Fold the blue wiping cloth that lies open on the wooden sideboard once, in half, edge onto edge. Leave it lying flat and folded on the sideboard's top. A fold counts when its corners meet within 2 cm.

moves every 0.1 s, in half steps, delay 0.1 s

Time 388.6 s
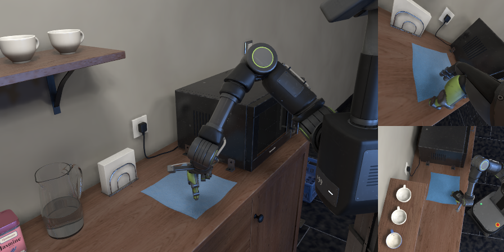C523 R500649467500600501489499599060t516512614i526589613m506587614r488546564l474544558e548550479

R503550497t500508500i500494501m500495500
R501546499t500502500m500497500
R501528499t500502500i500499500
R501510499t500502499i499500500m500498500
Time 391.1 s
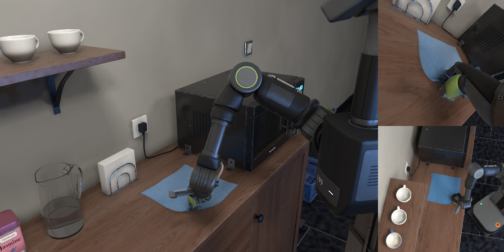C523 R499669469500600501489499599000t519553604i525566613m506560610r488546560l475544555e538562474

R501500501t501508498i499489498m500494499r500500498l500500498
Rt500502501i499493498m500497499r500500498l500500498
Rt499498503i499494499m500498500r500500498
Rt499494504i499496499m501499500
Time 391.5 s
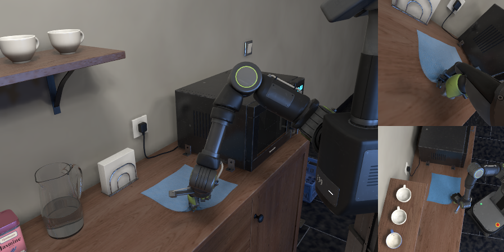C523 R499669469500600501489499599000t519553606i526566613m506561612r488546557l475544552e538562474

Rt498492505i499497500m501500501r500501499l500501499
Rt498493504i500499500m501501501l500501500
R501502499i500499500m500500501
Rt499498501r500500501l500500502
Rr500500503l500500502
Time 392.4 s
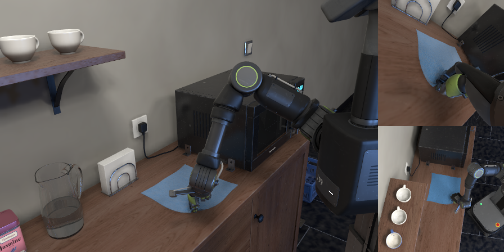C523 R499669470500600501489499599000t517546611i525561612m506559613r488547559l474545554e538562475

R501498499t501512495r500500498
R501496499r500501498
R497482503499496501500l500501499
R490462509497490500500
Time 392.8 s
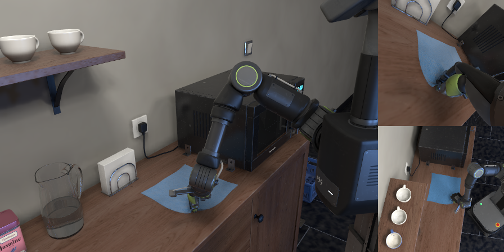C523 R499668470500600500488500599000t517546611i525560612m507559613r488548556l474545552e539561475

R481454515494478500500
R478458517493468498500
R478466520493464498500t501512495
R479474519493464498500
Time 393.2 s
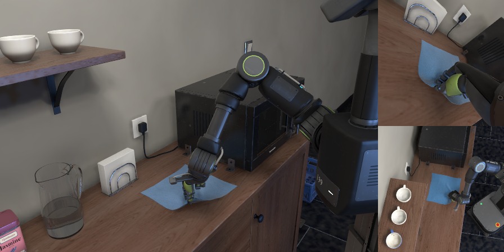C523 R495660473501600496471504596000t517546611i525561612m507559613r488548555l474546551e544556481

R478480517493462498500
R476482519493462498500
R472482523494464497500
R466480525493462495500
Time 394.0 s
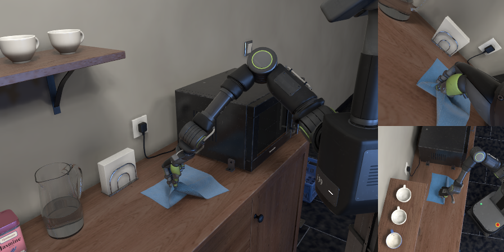C523 R481653484512599489426516566000t517547611i525561612m507559613r488548555l474546551e555557497

R452508533496474496500
R478504515
R497498500501498501500
hold
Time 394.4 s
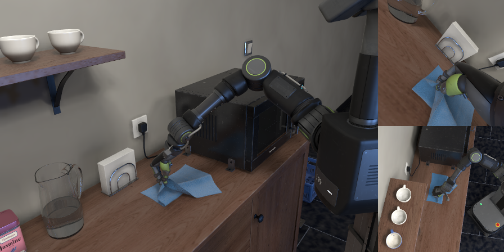C523 R473655490517598489418520554000t517547611i525561612m507559613r488548555l474546551e553564500

hold
hold
hold
R483510511499490499500
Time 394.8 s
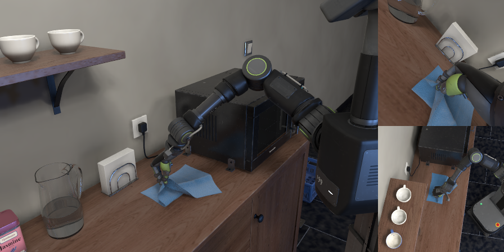C523 R474655490517598489418520554000t517547611i525561612m507559613r488548555l474546551e553563500

R464524522497482497500
R455534528497480497500
R456538526499480496500
R465538521500484497500
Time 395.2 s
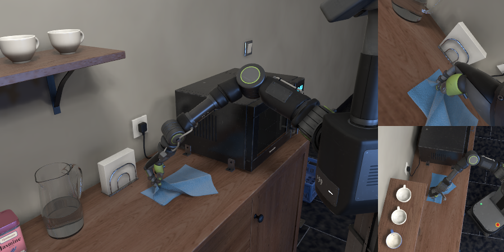C523 R465661495521597490412524542000t517547611i525561612m507559613r488548555l474546551e547573500

R475536514499488499500
R487522506
hold
hold
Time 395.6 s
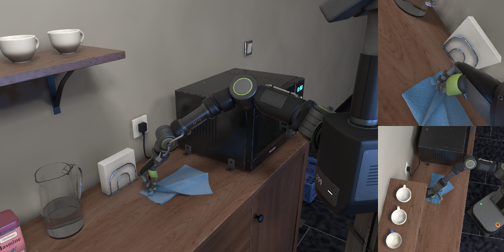C523 R462667497523597490410525537000t517547611i525561612m507559613r488548555l474546551e544579498

hold
hold
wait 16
R501496499t501508496i500497499m500496498
R501494499t500495500i500505501m500505500r500499503l500499502
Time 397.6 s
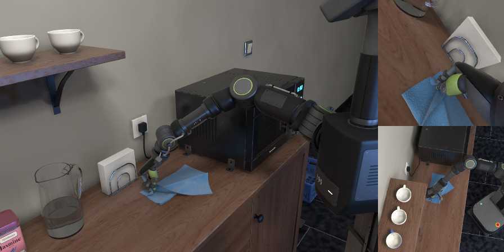C523 R462667497523597490410525537000t517547611i525561612m507559613r488548555l474546551e544579498

R501488499t499481502i501513502m500514501r500498506l500499505
R503484497t499478502i501514501m500516501r500498507l500499506
R504476496t499482502m500512501l500499504
R507470496r500500503l500499502
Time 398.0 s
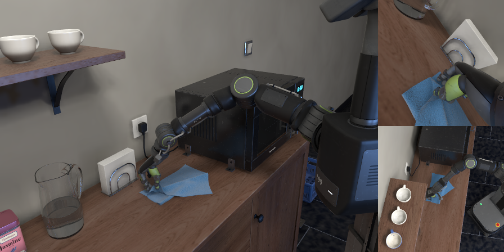C523 R462665497523597490410525537026t517530613i526571614m507573614r488546562l474544556e544578499

R515466489
R525470480t500499500i500504500
R535480470500498500500
R541490465e522470507
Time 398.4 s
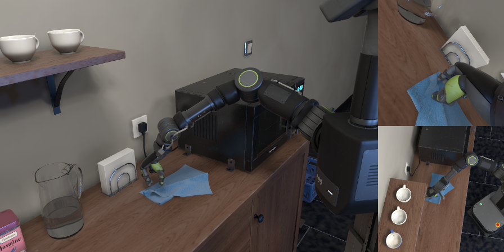C523 R465658495522597491410524537034t516524614i526573614m507576614r488546564l474544558e548574501

R543502464
R540512466
R529522476
R516528485
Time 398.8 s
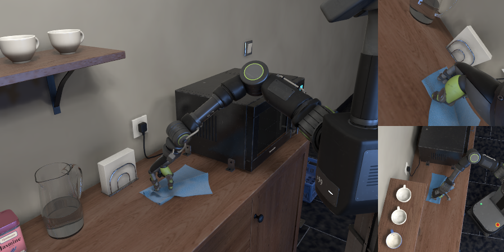C523 R473660488522597491410524536034t516524614i525573614m507576614r488546564l474544558e551568502

R504528496
R491522502
R478514509501500501500
R467508514503500506500
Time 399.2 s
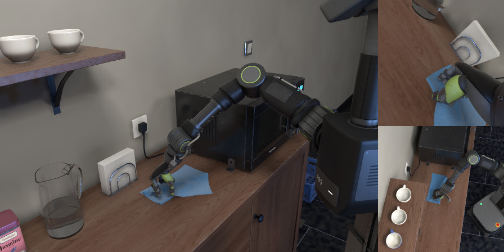C523 R472666488522597491410524536034t516524614i525573614m507576614r488546564l474544558e548571500

R458502519504500510500
R457500521506500513500
R458500519506500516500
R460502518506500516500
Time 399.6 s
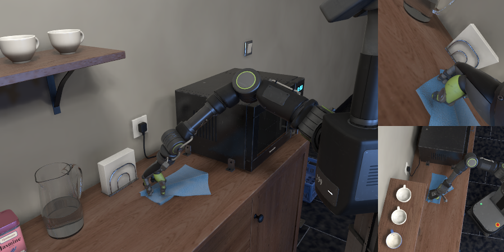C523 R464666492516599494408517537034t516524614i525573614m507576614r488546564l474544558e546573498

R465504515505500514500
R473502511504502513500
R483484508502502509500
R494462505
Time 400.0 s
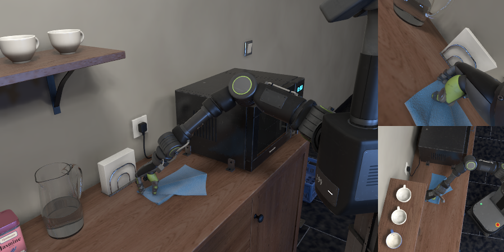C523 R456667495507600497408507537034t516524614i525573614m507576614r488546564l474544558e542576496

R517446501501504501500
R543442499501508501500
R567450499503512503500
R585462498501514501500
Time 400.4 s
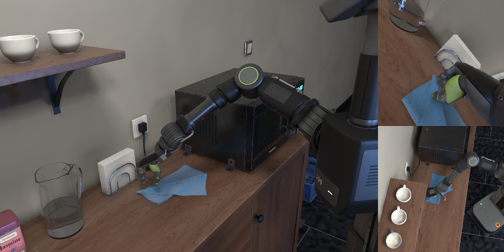C523 R461657496504600498409505541034t516524614i525573614m507576614r488546564l474544558e547569498

R596474499501518501500e567454526
R602484499501520501500e566462521
R606496498501520501500
R606506498501518501500e555468507
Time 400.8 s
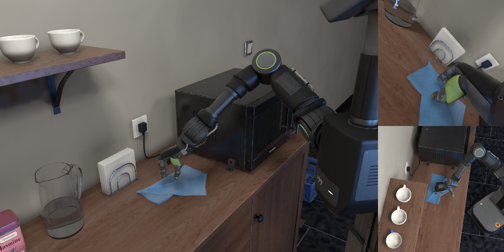C523 R481652496501600499415502553034t516524614i525573614m507576614r488546564l474544558e561560504

R599516499503518500500e535460487
R589522500501518499500e517460474
R578526499501516499500e504468472
R567526499501512499500e498476474
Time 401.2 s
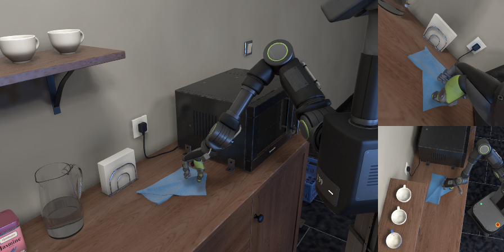C523 R500655496499600500422500563034t516524614i525573614m507576614r488546564l474544558e570552502

R541516498501508499500e495488486
Re497496494
hold
hold
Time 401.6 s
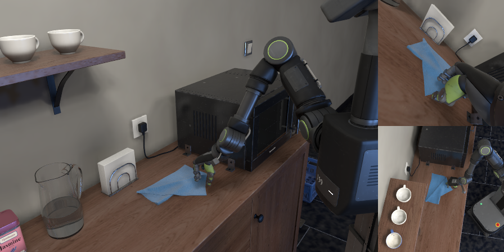C523 R507658496499600500426499567034t516524614i525573614m507576614r488546564l474544558e569549499

R496514504500506500500t500499500i500504500e476506495
R490530507500512500500e458514492
R487538506500512500500e458526498
R490538504500508500500e468532510
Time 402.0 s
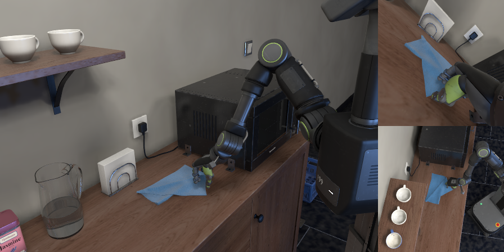C523 R506662497500600500429500571035t516524614i525574614m507576614r488546564l474544558e565551498

R497534500
R501530499
R501518499
Rm500501500
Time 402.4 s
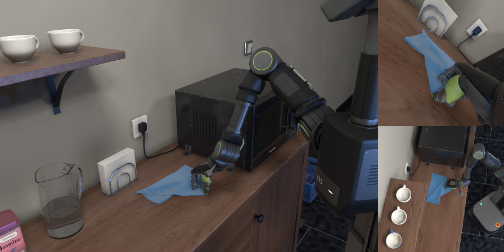C523 R505669498499600500431499572035t516523613i525575614m507576614r488546564l474544558e559557500

Rm500501500
hold
Rt500504500i500496500m500498501
R500508500t500506500i500494500m500496501
R499508501
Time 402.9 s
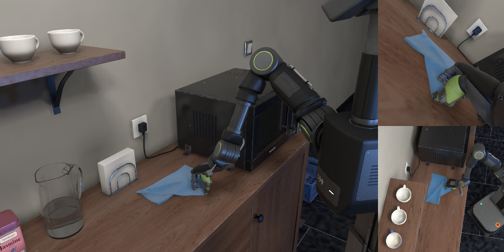C523 R505668498499600500431499572032t516525614i525571614m507575614r488546564l474544558e559557500

R499508501t501506500i500496500m500495500
Rt501506500m500494500
R499508501t501508498i500498500m500496499
Rt503524492i499490498m500489497r500500498l500501499
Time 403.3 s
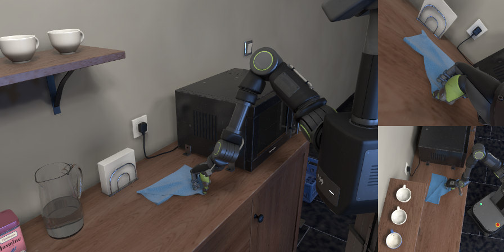C523 R504668498499600500431499572023t516528614i525567613m507570614r488546564l474544558e559557500

R497508503t505534484i499485496m499485494l500500498
R497506503t503523489i499489497m499490496r500500497l501500498
Rt501508497i500495498m500497499l501500498
Rt501502500i500498499m500501501r500500498l501500498
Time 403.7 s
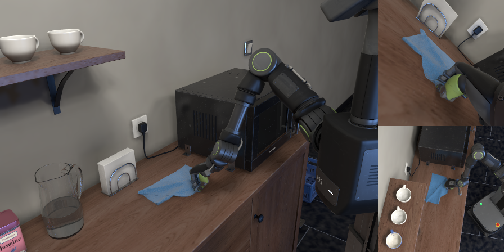C523 R504669499499600500431499572000t517547608i525560612m506560611r488546561l475544556e559558501

Rt500498502i500499500m500502502r500500498l500500498
Rt500495503i500500501m500502502r500500498l500500498
Rt500495503r500500498l500500498
hold
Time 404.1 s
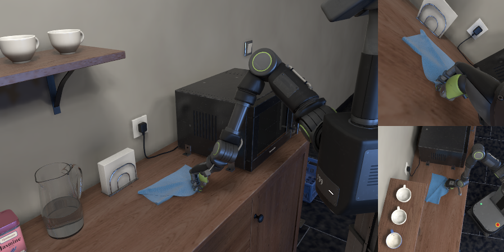C523 R504669499499600500431499572000t517544610i525560612m506560612r488546559l475544553e559558501

Rt499497502r499501499l499501500
Rt500499501i500499500m501501502r499501501l499501501
R501502499t500505498i500497499m500498500r500501501
Rt501512495i499493498m500494499r500500499
R503502497r500500498l500500499
R503500497l500500498
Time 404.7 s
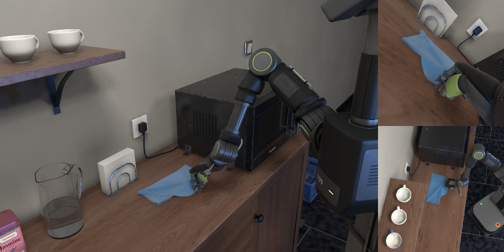C523 R503669500499600500431499572000t517545611i526559612m506558612r488547558l474545553e559557500

R503498497t502512495m500495498r500501498
R501494499t502513495i499493498l500501499
R500478500500502500500
R497458503r500500499
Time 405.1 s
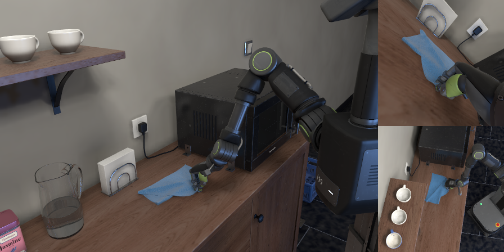C523 R504669499500600500431500572000t517545611i525558612m507557613r488548556l474545551e559557500

R491442508499504499500t502513495i498492497m499494498
R486436518496510496500e515446448
R474436534493518493500e506452438
R464440549490524492500e505474463
